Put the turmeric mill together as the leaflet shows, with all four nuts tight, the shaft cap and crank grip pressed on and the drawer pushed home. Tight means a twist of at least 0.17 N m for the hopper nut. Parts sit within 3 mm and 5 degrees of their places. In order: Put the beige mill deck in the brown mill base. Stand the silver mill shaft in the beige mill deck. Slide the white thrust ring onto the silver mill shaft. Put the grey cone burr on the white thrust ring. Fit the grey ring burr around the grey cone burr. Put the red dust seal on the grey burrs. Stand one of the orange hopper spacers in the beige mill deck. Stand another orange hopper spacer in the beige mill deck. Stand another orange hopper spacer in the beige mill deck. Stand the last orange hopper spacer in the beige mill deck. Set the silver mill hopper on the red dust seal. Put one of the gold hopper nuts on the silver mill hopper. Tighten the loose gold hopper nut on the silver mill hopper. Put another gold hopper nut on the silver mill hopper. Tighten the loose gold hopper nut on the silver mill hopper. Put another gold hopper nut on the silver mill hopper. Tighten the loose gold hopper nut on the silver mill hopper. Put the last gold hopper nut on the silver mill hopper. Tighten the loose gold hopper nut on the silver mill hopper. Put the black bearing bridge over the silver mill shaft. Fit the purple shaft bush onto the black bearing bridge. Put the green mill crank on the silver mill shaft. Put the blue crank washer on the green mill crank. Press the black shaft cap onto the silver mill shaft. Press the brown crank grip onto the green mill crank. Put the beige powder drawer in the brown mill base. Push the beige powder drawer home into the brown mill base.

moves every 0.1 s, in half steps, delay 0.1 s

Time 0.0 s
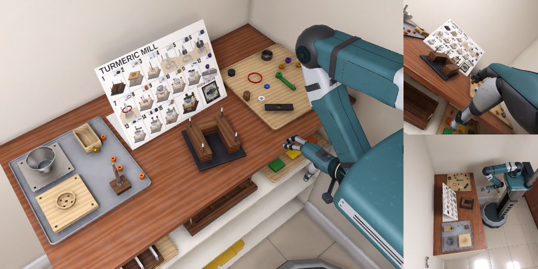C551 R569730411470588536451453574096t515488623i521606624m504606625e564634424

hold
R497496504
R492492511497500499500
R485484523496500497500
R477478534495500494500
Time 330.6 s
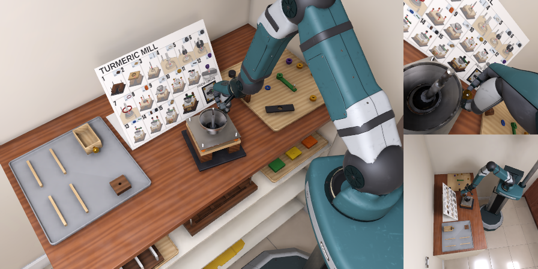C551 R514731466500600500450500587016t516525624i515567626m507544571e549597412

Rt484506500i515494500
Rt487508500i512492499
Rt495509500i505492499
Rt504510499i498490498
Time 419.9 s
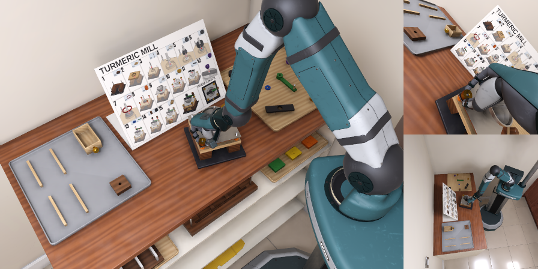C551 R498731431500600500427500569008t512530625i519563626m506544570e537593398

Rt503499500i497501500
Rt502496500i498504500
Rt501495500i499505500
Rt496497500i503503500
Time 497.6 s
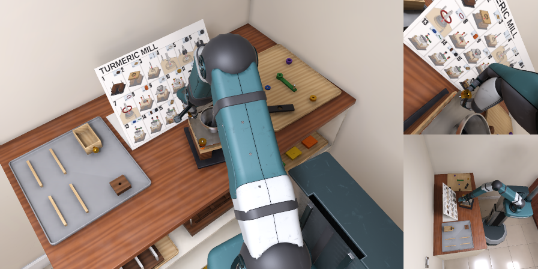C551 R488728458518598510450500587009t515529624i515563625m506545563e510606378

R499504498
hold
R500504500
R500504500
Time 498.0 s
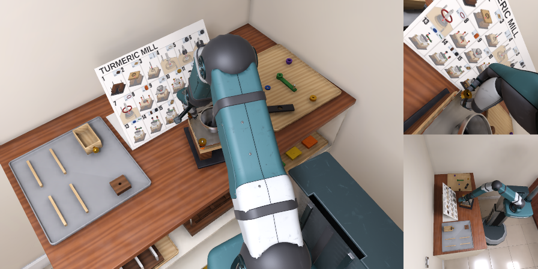C551 R488728458518598510450500587009t514530624i515563625m506545563e510606378

R500504500
hold
R499502498
R499504498
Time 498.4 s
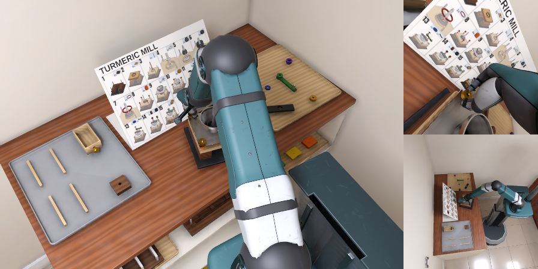C551 R489729458518598510450500587009t514529624i515563625m506545563e510606378

hold
R500504500
R500504500
R500504500
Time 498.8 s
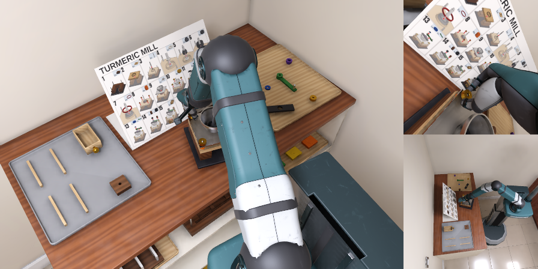C551 R489730458518598510450500587009t514530624i515563625m506545563e510607379

R499498498
hold
hold
hold
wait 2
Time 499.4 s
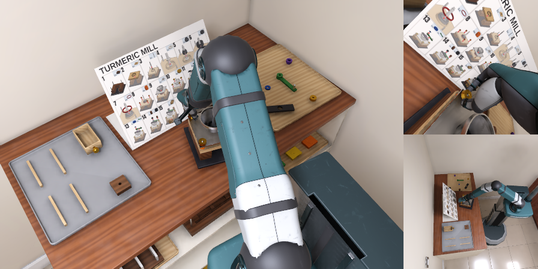C551 R489730458518598510450500587011t514529624i515564626m506545563e510607379

Rt502507498i501493498
Rt501502500i501498500
Rt500499500i500501500
Rt500497500i500503500
R499500498t500495500i500505500
Rt501494500i500506500m500499505
Rt501496500i500504500m500498507
Rm500499509
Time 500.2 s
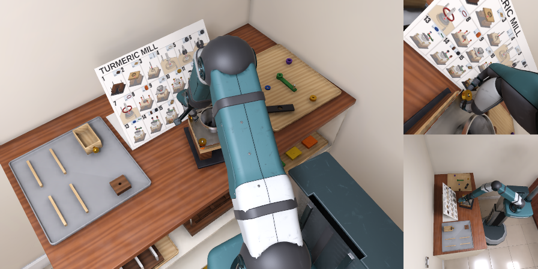C551 R488730458518598510450500587019t514523624i515570626m506543567e510607378

Rt501500500
R500500500499502503500m500501504
R501500502497506504500m500500502
R501500502495512509500m500500502
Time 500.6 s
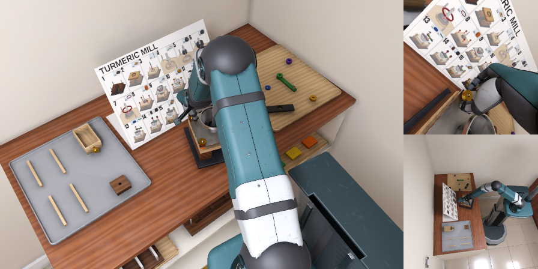C551 R488730458517598509452500588019t515523624i515571626m507543573e510607379

R503500501495518512500
R503500501494520514500
R504500503494522514500
R504500503495522513500
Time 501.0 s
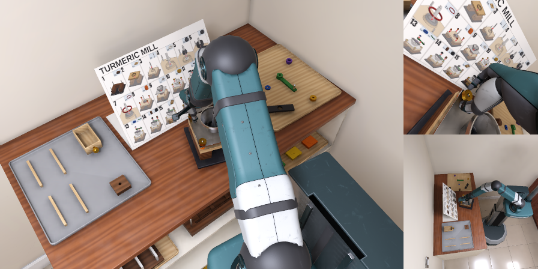C551 R488730458508600503465500594019t515523624i515571626m507543574e511607379

R504500500495520513500
R503500501498514510500
R503500501498510505500
R502500499499504503500
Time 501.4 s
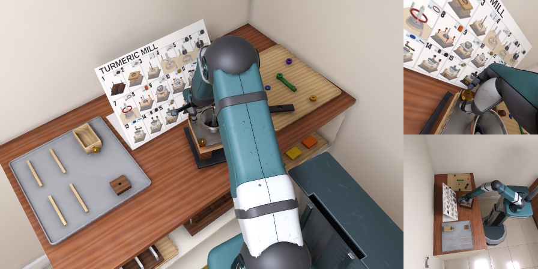C551 R489730458501600500476500597019t515523624i515571626m507543574e512608379

R500500500
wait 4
R503500501
hold
hold
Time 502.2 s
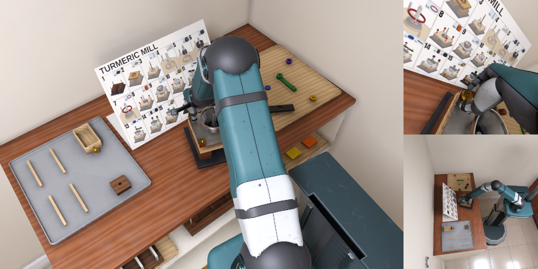C551 R489730458501600500476500597019t515523624i515571626m507543574e512608379

hold
Rt500504500i500494500
hold
Rt500504500
Rt500504500i500494500
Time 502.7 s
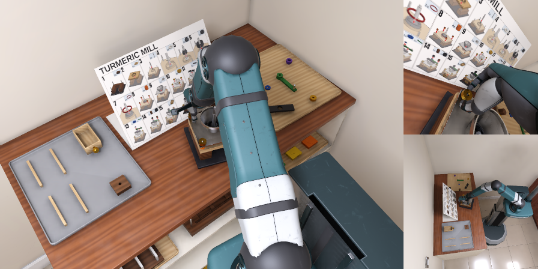C551 R489730458501600500476500597013t515526624i515566626m507543574e512608379

Ri500494500
Rt500499500i500498499
Rt500505499i501494498m500500499
Rt501511497i502489496m500500497
Rt501515496i502486495
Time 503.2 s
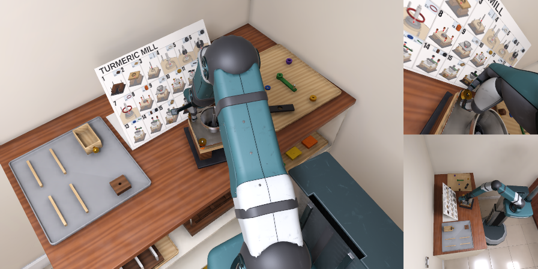C551 R489730458501600500476500597010t515528624i515563625m507543573e512608379

Rt501513496m500500497
Rt501514497i502486496m500500497
Rm500500497
Rm500500497
Rt501513496m500500497
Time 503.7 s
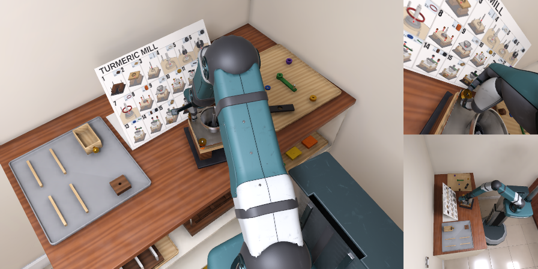C551 R489730458501600500476500597009t515529624i515563625m507544569e512608379

hold
Rm500500497
hold
Rm500500497
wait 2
Rm500501499
hold
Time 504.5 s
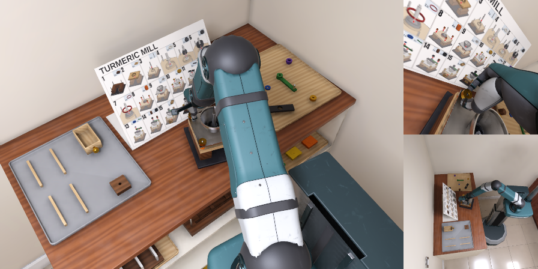C551 R489730458501600500476500597010t515529624i515563625m507545563e512608379

hold
Rt501508498i501493498m500499502
Rt500496500i500504500m500499503
Rt498495500i501505500m500499503
Rt493497500i507503500m500500503
Rt488502500i512498500
Rt486506500i514494500m500500502
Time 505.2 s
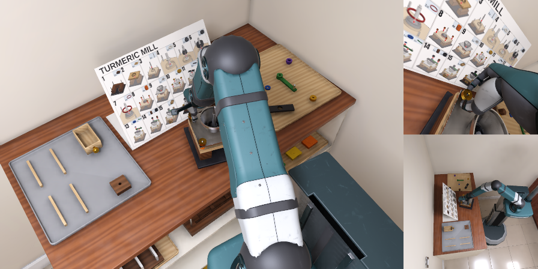C551 R489730458501600500476500597015t511525624i519567625m507543567e512608379

Rt490508500i509492500m500500502
Rt499510500i502490499
Rt508513499i495487497
Rt512515498i492485495m500500501
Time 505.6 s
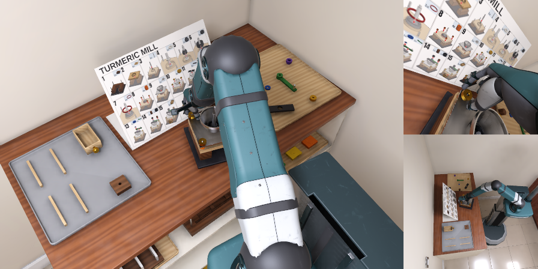C551 R489730458501600500476500597002t501534624i530558625m507543569e512608379

Rt512509499i493489496
Rt512508499
Rt512508498i494489495
Rt512510497m500500501
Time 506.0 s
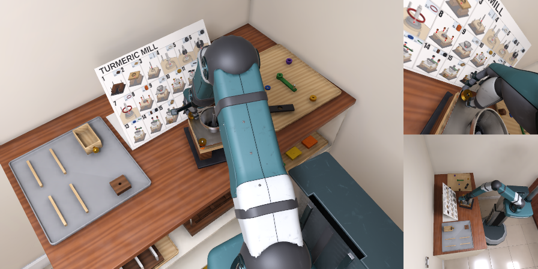C551 R489730458500600500476500597002t504534625i527558626m507543569e512608379

Rt512511496i494488495
Rt512512495i494487494
Rt512513495
Ri496486495
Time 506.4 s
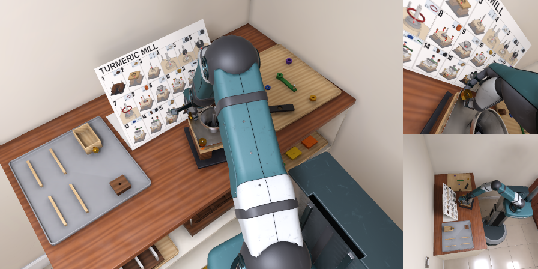C551 R489730458501600500476500597007t510531624i521562626m507543570e512608379

Rt509516495
Rt502498500i497502500
Rt500495500i498504500
Rt499495500i500505500
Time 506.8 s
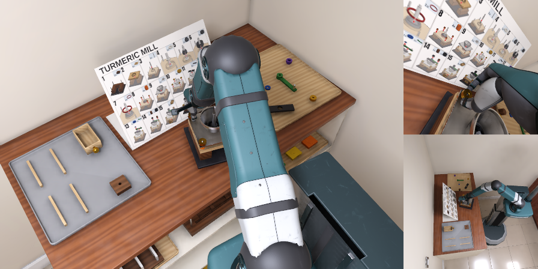C551 R489730458501600500476500597010t515529624i516564626m507543570e512608379

Rt495497500i504503500
Rt490501500i510499500
Rt486505500i514495500
Rt487507500i512493500
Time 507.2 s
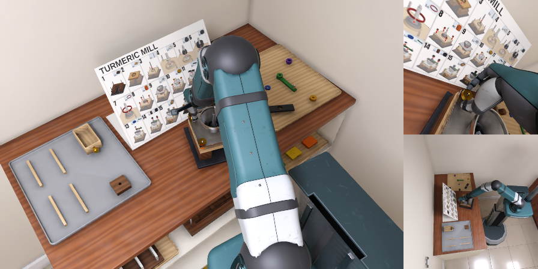C551 R489730458501600500476500597014t508525624i522566626m507543570e512608379

Rt495509500i505492499
Rt505512499i497488497
Rt511515498i492485495
Rt513509499i493488496
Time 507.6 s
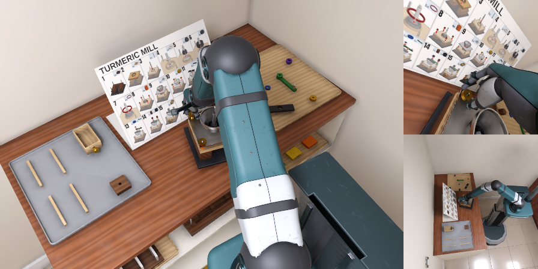C551 R489730458501600500476500597000t502535624i529558625m507543570e512608379

hold
Rt513508498
Ri494488495
Rt513510497i493488495
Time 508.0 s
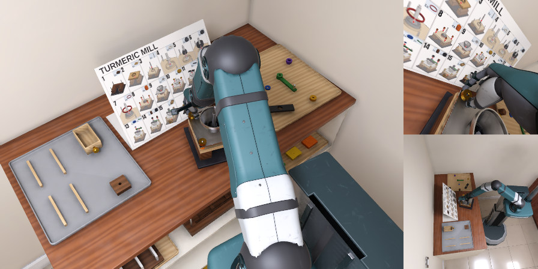C551 R489730459500600500476500597002t504534624i527559626m507543570e512608379

Rt513511496
Rt513513495i494487494
Rt512514495
Rt511515495i497485494
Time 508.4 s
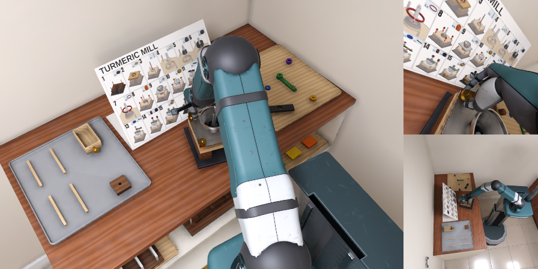C551 R489730459500600500476500597007t510530624i519562626m507543570e512608379

Rt504499500i497501500
Rt502496500i498503500
Rt501495500i499505500
Rt499496500i502503500
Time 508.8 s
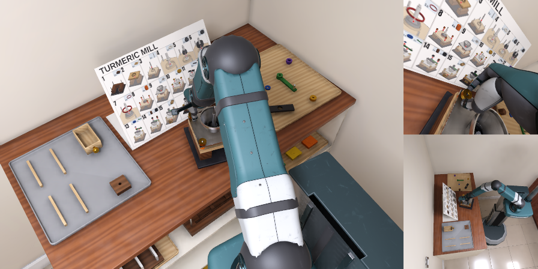C551 R489730458501600500476500597012t513527624i515565626m507543570e512608379

Rt493499500i508501500
Rt488504500i513496500
Rt486507500i513493500
Rt491508500i508492500
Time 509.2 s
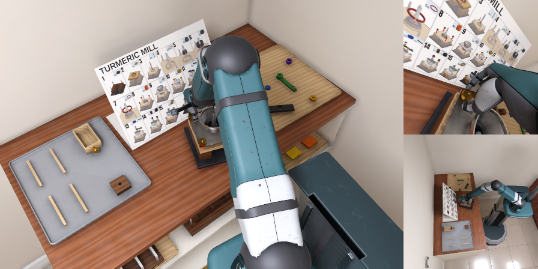C551 R489730458501600500476500597013t505526624i525565626m507543570e512608379

Rt500511499i500490498
Rt509514498i494486496
Rt512515498i492485495
Rt513508499i494489496
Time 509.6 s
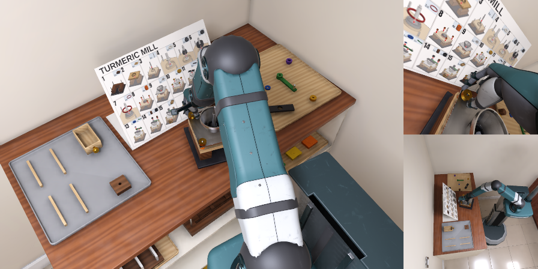C551 R489730458501600500476500597000t502536624i529557625m507543570e512608379

Ri494489496
Rt513508498i494489495
Rt512510497i493489495
Rt513511496
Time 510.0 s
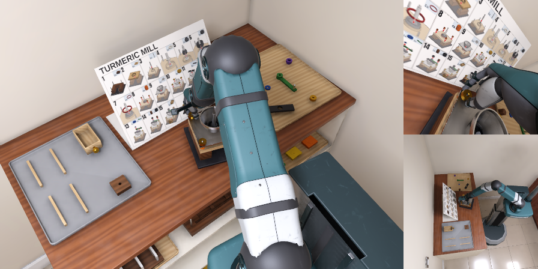C551 R489730458500600500476500597003t505533625i526559626m507543570e512608379

Ri494487494
Rt512514495
Ri496485495
Ri499485495
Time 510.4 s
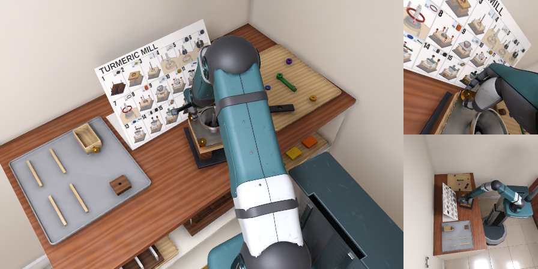C551 R489730458501600500476500597008t512530625i518562626m507543570e512608379

Rt502498500i498502500
Rt500495500i500505500
Rt499495500i501505500
R500500500t494497500i505502500
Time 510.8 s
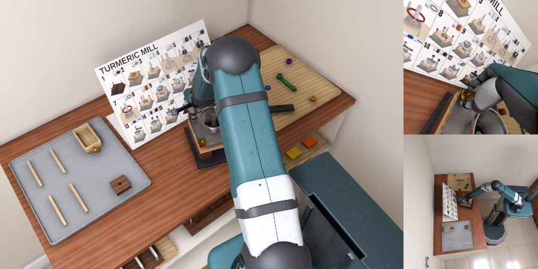C551 R489730458501600500476500597013t515527625i515566626m507543570e512608379

Rt489502500i511498500
Rt486506500i514494500
Rt489508499i511492499
Rt496509499i503491499
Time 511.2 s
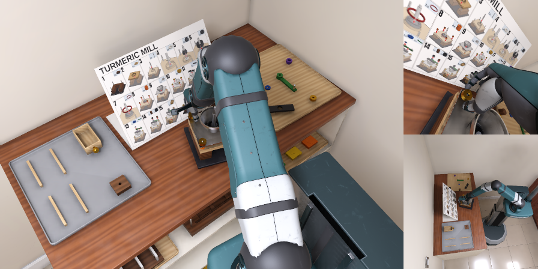C551 R489730458501600500476500597011t503528625i528564626m507543570e512608379

Rt506513499i496488497
Rt511515498i492485495
Rt513509499i493488496
hold
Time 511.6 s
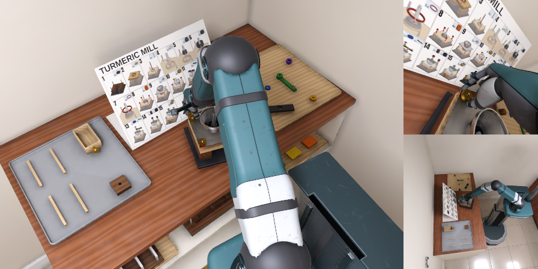C551 R489730458501600500476500597000t502536624i528558625m507543570e512608379

Rt513508499i494489496
Rt513509498i494488495
Rt513510497i494488495
Rt513511495i494487494
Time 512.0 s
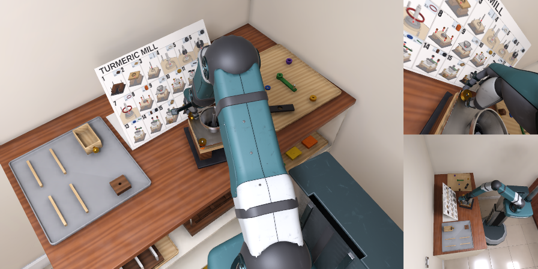C551 R489730459500600500476500597004t505533625i525560626m507543570e512608379

Ri495486494
Rt511514495i496486495
Rt509515495i498485495
Rt503499500i497501500
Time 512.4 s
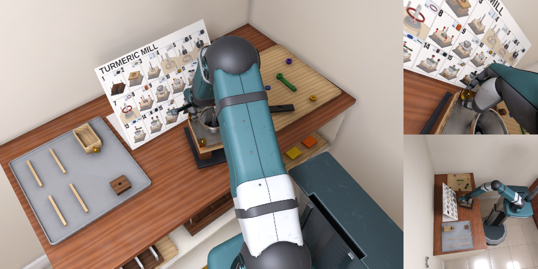C551 R489731459501600500476500597008t513530624i518562626m507543570e512608379

Rt500496500i498504500
Rt500495500i500505500
Rt496496500i503503500
Rt491500500i509500500
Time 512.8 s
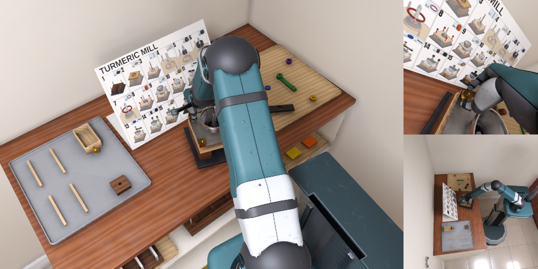C551 R489731458501600500476500597014t515526624i516566626m507543570e512608379

Rt486504500i513496500
Rt487507500i513493500
Rt493509500i506492499
Rt503512499i499489498
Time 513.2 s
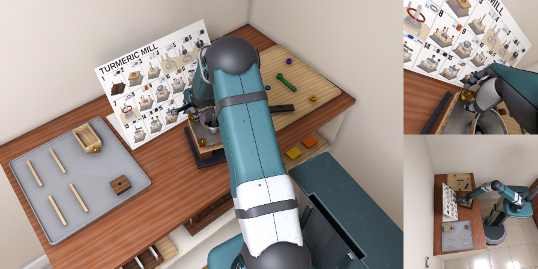C551 R489730458501600500476500597009t500529624i530562626m507543570e512608379

Rt510515498i493485496
Rt512514497i493485495
Rt512508499i493489496
Rt512508498
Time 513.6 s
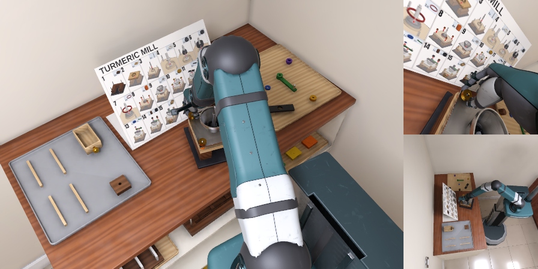C551 R489730458500600500476500597000t502536624i529557626m507543570e512608379

Rt513508498i493489495
Rt513510497i494489495
Rt513512496i494488494
Rt513513495i494487494
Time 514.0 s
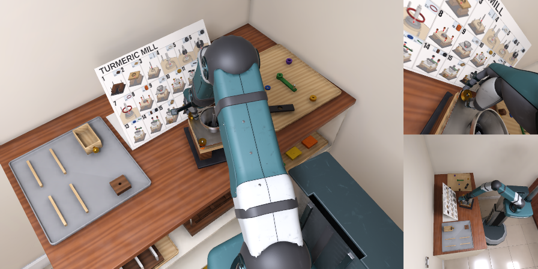C551 R489730458500600500476500597005t506532624i524560626m507543570e512608379

Rt512514495
Rt511515495i497485495
Ri499485495
Rt503497500i498503500
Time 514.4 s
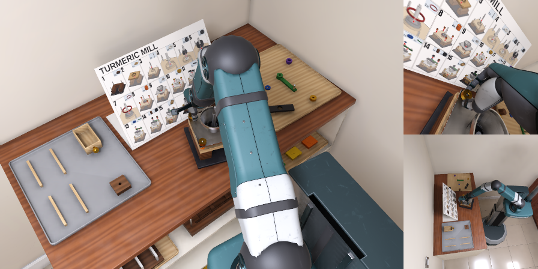C551 R489731459501600500476500597008t513529624i517563626m507543570e512608379

Rt501495500i499505500
Rt499495500i502504500
Rt494498500i507502500
Rt488503500i512497500
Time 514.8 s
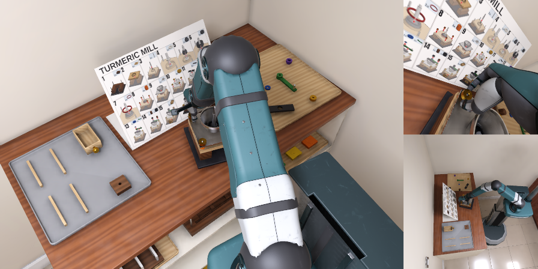C551 R489730458501600500476500597015t514525624i516567626m507543570e512608379

Rt485507500i513494500
Rt490508500i509492500
Rt499510499i502491498
Rt508513499i495487497
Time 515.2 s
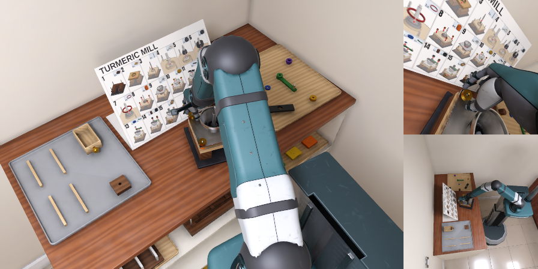C551 R489730458501600500476500597006t499531624i530561626m507543570e512608379

Rt512515498i492485495
Rt512508499i493489496
Rt512508499
Rt513508498i494489495
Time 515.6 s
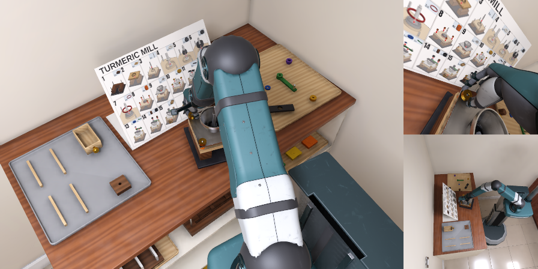C551 R489730458500600500476500597001t503535624i527558626m507543570e512608379

Rt512510497i494489495
Rt512511496i494488495
Rt512513496i494487495
Rt511514495
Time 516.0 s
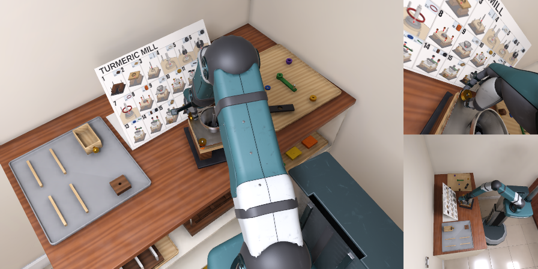C551 R489730458501600500476500597006t508531624i522561626m507543570e512608379

Rt510515495i496486495
Rt509516495
Rt502499499i497502499
Rt501496499i500505499
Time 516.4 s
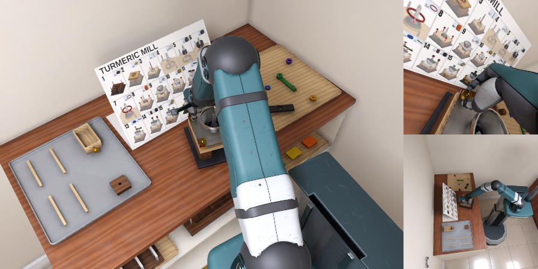C551 R489730458501600500476500597009t515529625i515562626m507543570e512608379

Rt499495500
Rt495497500i504503500
Rt490500500i510499500
Rt486505500i513495501
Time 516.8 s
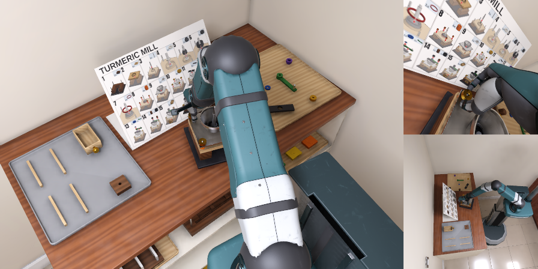C551 R489730458501600500476500597015t512525624i517567625m507543570e512608379

Rt487508500i512493500
Rt495509500i505492500
Rt504512499i497488497
Rt511515498i492485496
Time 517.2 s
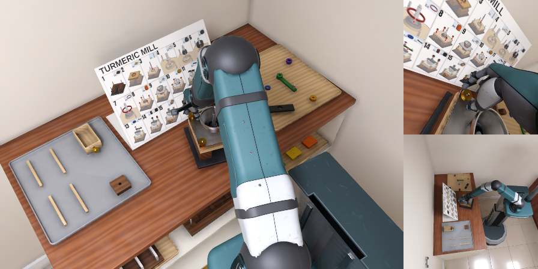C551 R489730458501600500476500597004t499533624i530560625m507543570e512608379

Rt514510499
Rt513508499i494489496
hold
Rt512509498i494488495
